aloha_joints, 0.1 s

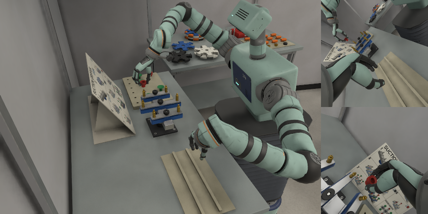R joints 136 50 -103 94 110 -67 80, 577 -28 210, 3 -1 -100, 97 25 3, 22, tips 13 20 105, 18 55 105, 3 54 105. L joints 39 82 -1 99 157 -115 -14, 442 357 139, 0 0 -100, -13 99 0, 36, tips 13 -15 104, 18 -64 105, 3 -63 105. Torso joints 180. Base. Camera 656 911 750, -13 -80 -58, -98 18 -3
[0.677, 1.430, -0.013, 1.733, 2.744, -2.006, -0.250, 0.44, 0.013, -0.015, 0.104, 0.018, -0.064, 0.105, 0.003, -0.063, 0.105, 2.371, 0.869, -1.798, 1.646, 1.925, -1.163, 1.391, 0.27, 0.013, 0.020, 0.105, 0.018, 0.055, 0.105, 0.003, 0.054, 0.105, 0.180, 0.000, 0.000, 0.000]

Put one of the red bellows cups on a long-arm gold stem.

[0.677, 1.429, -0.013, 1.735, 2.743, -2.005, -0.249, 0.45, 0.013, -0.015, 0.104, 0.018, -0.064, 0.105, 0.003, -0.063, 0.105, 2.387, 0.756, -1.825, 1.558, 1.924, -1.155, 1.456, 0.08, 0.013, 0.027, 0.104, 0.017, 0.052, 0.105, 0.003, 0.050, 0.104, 0.180, 0.000, 0.000, 0.000]
